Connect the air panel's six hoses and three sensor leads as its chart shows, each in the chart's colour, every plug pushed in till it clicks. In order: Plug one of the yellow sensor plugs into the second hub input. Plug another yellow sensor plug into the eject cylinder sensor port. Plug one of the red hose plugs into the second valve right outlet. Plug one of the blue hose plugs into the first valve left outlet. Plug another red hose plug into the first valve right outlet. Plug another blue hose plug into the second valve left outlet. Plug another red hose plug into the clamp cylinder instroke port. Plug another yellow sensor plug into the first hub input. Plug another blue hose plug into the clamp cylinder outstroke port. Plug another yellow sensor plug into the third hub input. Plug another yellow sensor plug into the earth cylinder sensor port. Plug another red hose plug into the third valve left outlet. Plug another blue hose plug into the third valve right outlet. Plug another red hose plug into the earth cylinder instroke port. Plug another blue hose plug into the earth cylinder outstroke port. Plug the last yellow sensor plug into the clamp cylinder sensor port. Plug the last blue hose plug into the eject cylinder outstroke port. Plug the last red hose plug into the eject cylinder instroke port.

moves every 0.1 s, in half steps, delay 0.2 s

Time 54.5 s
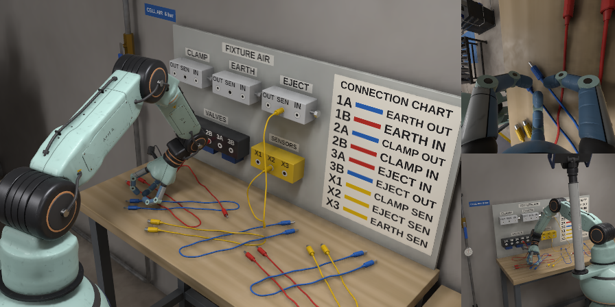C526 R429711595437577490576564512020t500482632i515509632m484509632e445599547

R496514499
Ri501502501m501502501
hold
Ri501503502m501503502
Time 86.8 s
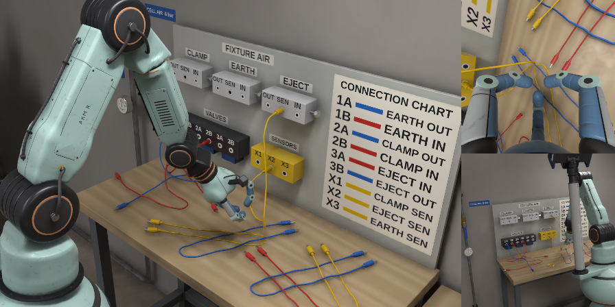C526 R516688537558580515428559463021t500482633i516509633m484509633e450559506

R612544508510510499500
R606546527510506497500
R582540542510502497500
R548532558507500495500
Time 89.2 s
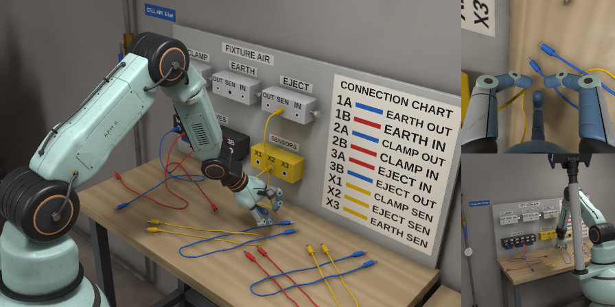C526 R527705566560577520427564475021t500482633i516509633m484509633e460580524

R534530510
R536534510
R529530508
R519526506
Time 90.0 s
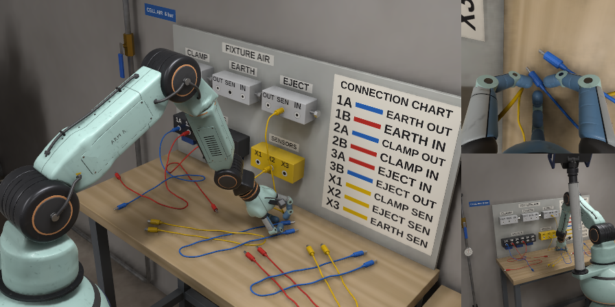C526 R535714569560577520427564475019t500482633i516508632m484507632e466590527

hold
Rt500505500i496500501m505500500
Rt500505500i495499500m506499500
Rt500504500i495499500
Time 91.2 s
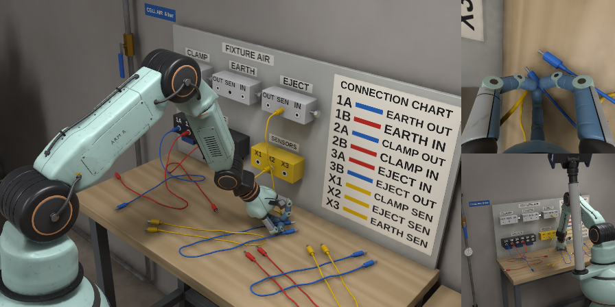C526 R535714569560577520427564475006t500489631i512505633m490504633e466590527

R502490500
R500476500t500503499i492497495m507497495
R500458500t500503499m508497495
R500460500t500503499i492497495m508497495
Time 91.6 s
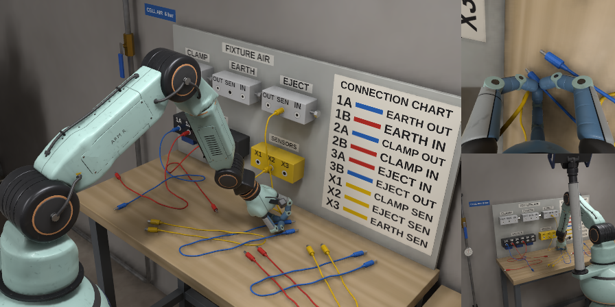C526 R535710569560577520427564475002t500492630i509504632m491504632e465588526

R500480500t500503499i491496494m509496494
R500496500
Rt500503499m510496494
hold
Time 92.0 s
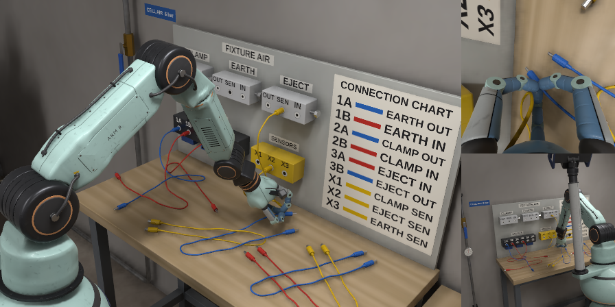C526 R535706569560577520427564475002t500493630i509504632m491503632e464584524

R489482491i490496493
R468452474t500504498
R448430456
R434428444
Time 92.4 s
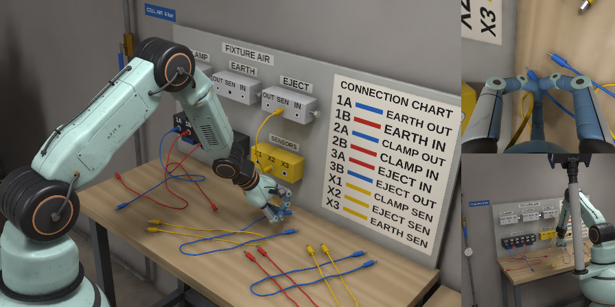C526 R531699565561577520427564475001t500493630i509504633m492504633e461579522

R426432441
R420434444500498500500
R416436456498496500500
R410438473498494498500
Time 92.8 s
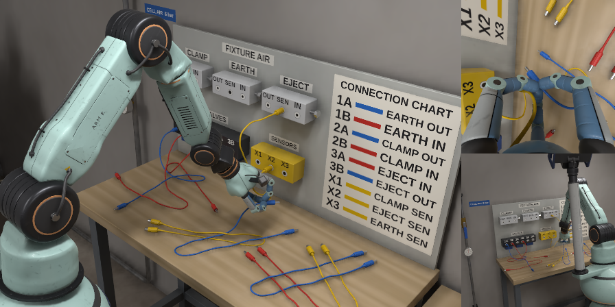C526 R515684554561577521428564475001t500493630i509504633m492504633e449562512

R399442497497490494500
R392452520495486493500
R390466542495484493500
R395478562495482491500
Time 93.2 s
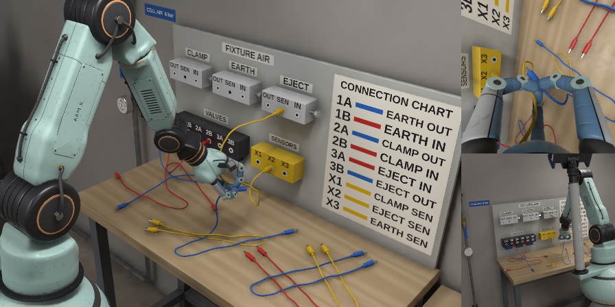C526 R496674554562574524432567469001t500493630i509504633m492504633e433551503

R399488579495480491500
R405496589495478491500
R412502596495478491500
R420510601495478489500
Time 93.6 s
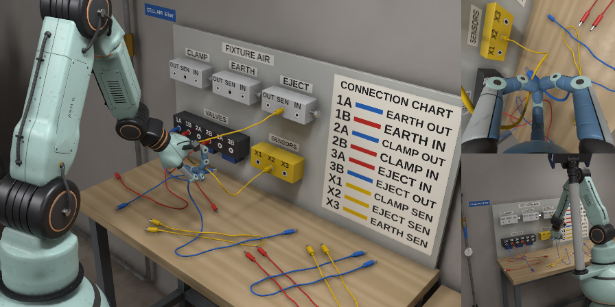C526 R474670569564571530443570457001t500493630i509504633m492504633e425551508

R429516608496480488500
R438520613497480490500
R450524615497480492500
R465528619497480492500
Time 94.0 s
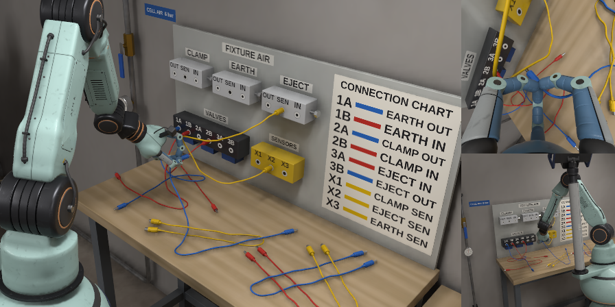C526 R459673592565567537456572447001t500493630i509504633m492504633e419558522

R481532617497484492500
R497534615499486492500
R513528603499488494500
R529520587499492496500
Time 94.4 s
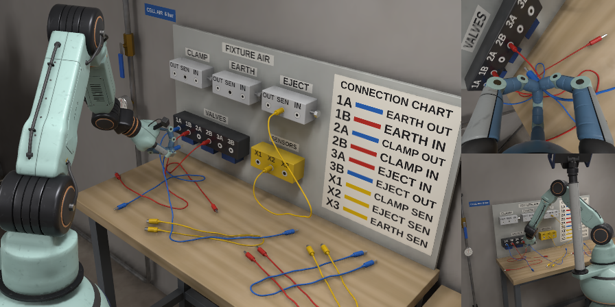C526 R453680618564564542467573440001t500493630i509504633m492504633e416571538

R537510568
R541504553502496500500
R535500536
hold
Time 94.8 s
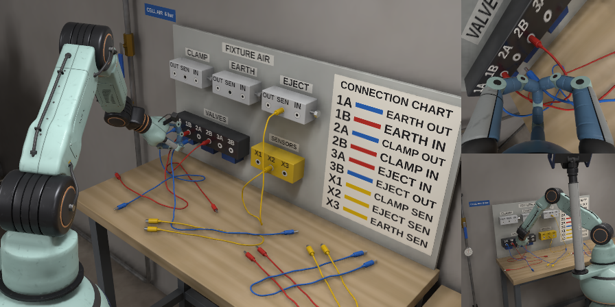C526 R460683634564563544470573438001t500493630i509504633m492504633e419581545

hold
hold
R502500500
hold
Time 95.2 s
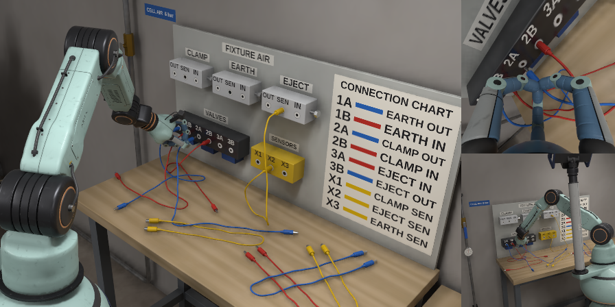C526 R462683635563563545471573439001t500493630i509504633m492504633e420582546

hold
hold
R504496503500504502500
R507494507498504502500
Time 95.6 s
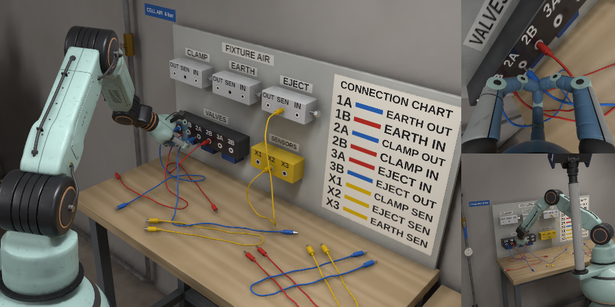C526 R462683636563563545471573439001t500493630i509504633m492504633e420582546

R507496505
R502498502
R500498500500502500500
hold
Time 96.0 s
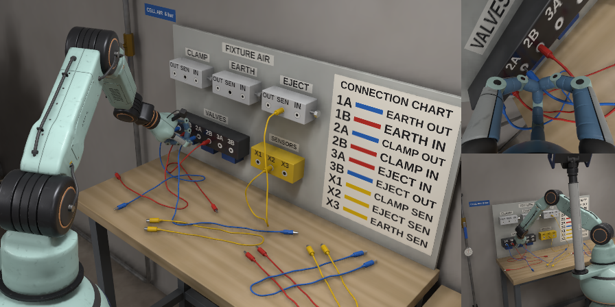C526 R463682636563564543469572439001t500493630i509504633m492504633e420582546

hold
hold
hold
hold
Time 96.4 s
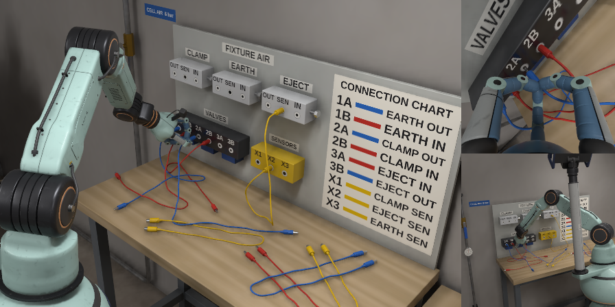C526 R463682636564564543468572439001t500493630i509504633m492504633e420583546

hold
hold
R502502502
R503504506
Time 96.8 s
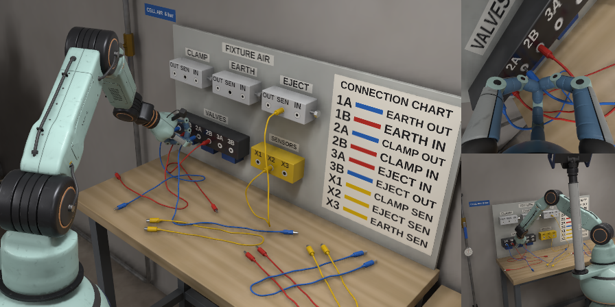C526 R463682636564564543468572439001t500493630i509504633m492504633e420583546

R503506508
R503504508
R505502507
R505500505
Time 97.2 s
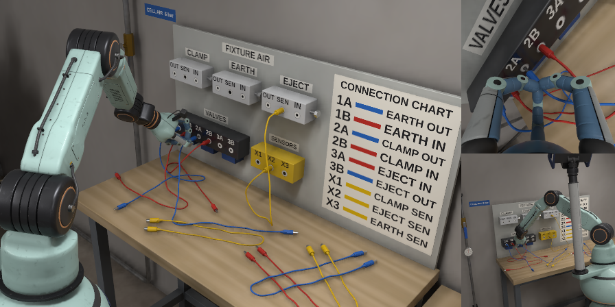C526 R464683638564564543468572439001t500493630i509504633m492504633e421584547

hold
hold
R504498503
R507498507
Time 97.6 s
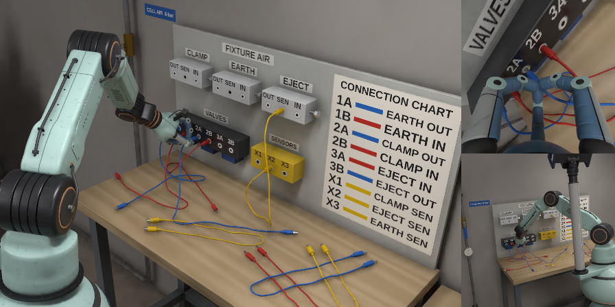C526 R465683638564564543468572439001t500494630i509504633m492504633e421584547

R509500511
R512500515
R514500514
R514498514
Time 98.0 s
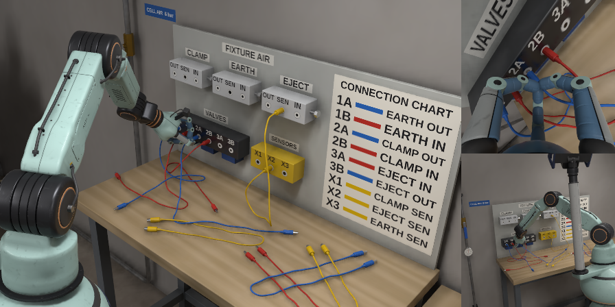C526 R466683640564564542468572439001t500494630i509505633m492505633e421586548

R516498516
R516500516
R516500514
R518500516m510492493
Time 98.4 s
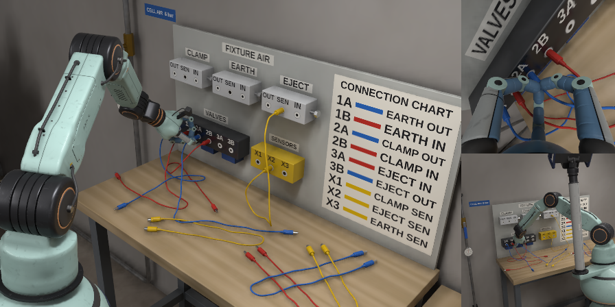C526 R467682641564564542468572438002t500496629i510507632m492507632e422587548

hold
R516502514
R509502505
R502502498
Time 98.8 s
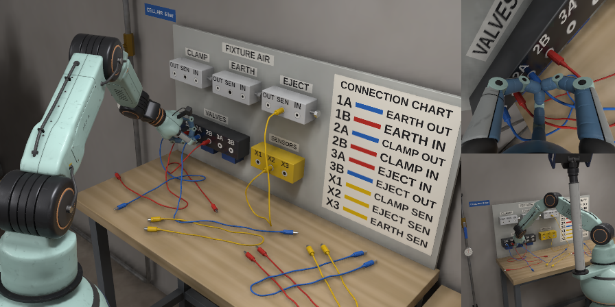C526 R467682641564564543468572439002t500496629i510507632m492507632e422587548

R497502494
R495502493
R495500493
hold
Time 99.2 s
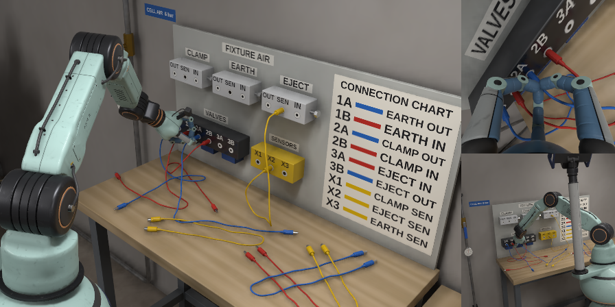C526 R467683640564564543468572439001t500493630i509504633m492504633e422586548

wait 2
Rt500503498i491497493m509496493
Rt500497500i497500497m503500496
Rt500491502i504504499m495504499
Rt500489503i507506500m493506500
Rt500491502i508506501m492506501
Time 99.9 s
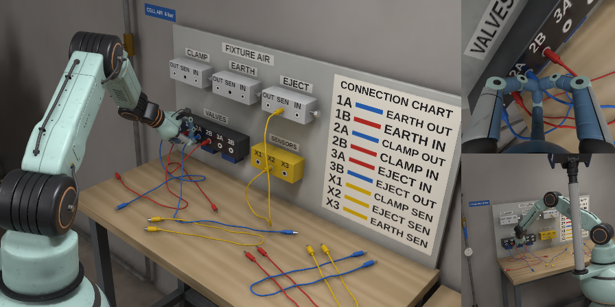C526 R466683640564564543468572439002t500492630i509503632m491503633e421585548

Ri505504501
Ri502501500
hold
R489488489
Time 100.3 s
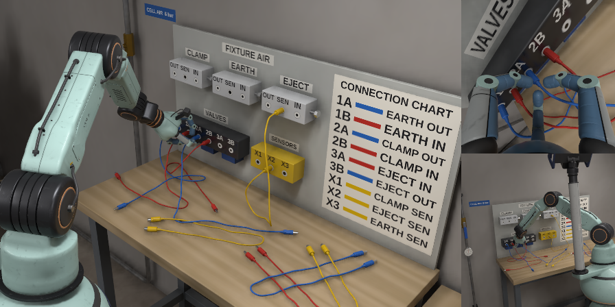C526 R466682640564564543468572439020t500482633i516509633m484509633e421585547

R466468472
R449450452502506500500
R443440435502516502500m501500500
R444438425504530503500
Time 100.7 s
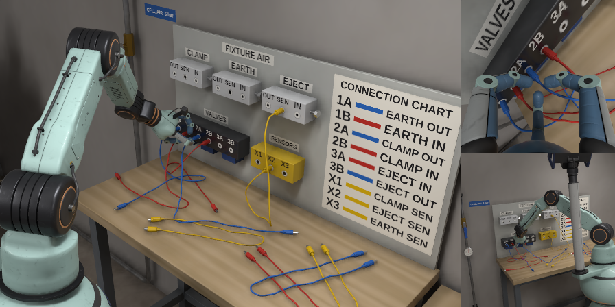C526 R461678636564564543468573439021t500481633i516509632m483510633e418578543

R453442417506544503500
R463452414506558503500
R477464418509568505500
R493478428511576507500
